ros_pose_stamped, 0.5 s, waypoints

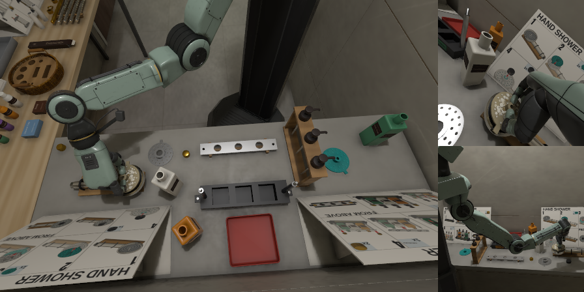R 739 -75 865, 0 0 -100, 68 73 0, 6, tips 23 37 128, 24 72 131, 8 52 78, -14 50 70. Base. Camera 676 273 1468, -30 -24 -92, -57 82 -3
pose: {position: {x: 0.7386, y: -0.0751, z: 0.8650}, orientation: {x: 0.367, y: 0.930, z: -0.001, w: 0.000}}
gripper: {position: 0.0056}
thumb: {thumb_x: 0.0228, thumb_y: 0.0374, thumb_z: 0.1283}
index: {index_x: 0.0239, index_y: 0.0722, index_z: 0.1308}
middle: {middle_x: 0.0081, middle_y: 0.0519, middle_z: 0.0781}
ring: {ring_x: -0.0136, ring_y: 0.0496, ring_z: 0.0702}
base: {forward: 0.0000, left: 0.0000, turn_left: 0.000}

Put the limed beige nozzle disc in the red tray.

pose: {position: {x: 0.7386, y: -0.0752, z: 0.8780}, orientation: {x: 0.367, y: 0.930, z: -0.001, w: -0.001}}
gripper: {position: 0.0000}
thumb: {thumb_x: 0.0235, thumb_y: 0.0463, thumb_z: 0.1244}
index: {index_x: 0.0261, index_y: 0.0619, index_z: 0.1256}
middle: {middle_x: 0.0081, middle_y: 0.0542, middle_z: 0.0761}
ring: {ring_x: -0.0136, ring_y: 0.0519, ring_z: 0.0670}
base: {forward: -0.0001, left: 0.0000, turn_left: 0.000}
